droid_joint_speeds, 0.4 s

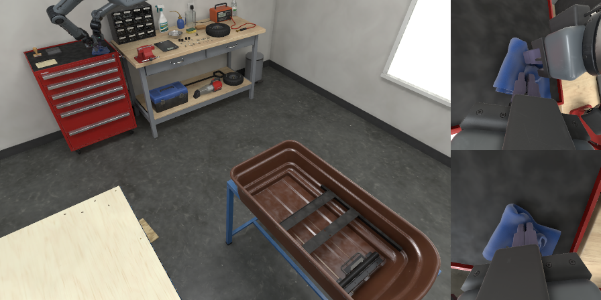R joints 50 -1 -86 45 -48 -38 120, 525 16 987, 25 0 -97, -3 -100 0, 5. L joints 53 36 -111 83 2 -8 92, 478 69 1013, 40 -60 -70, -54 -77 34, 7. Torso joints 754. Base. Camera -1779 1496 2049, 40 -62 -68, -84 -55 0

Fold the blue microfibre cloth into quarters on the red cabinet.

[0.00, -0.02, 0.00, -0.03, 0.01, 0.01, -0.02, 0.95, 0.00, 0.00, 0.00, 0.00, 0.00, 0.00, 0.00, 0.94, 0.000, 0.000, 0.000, 0.000]
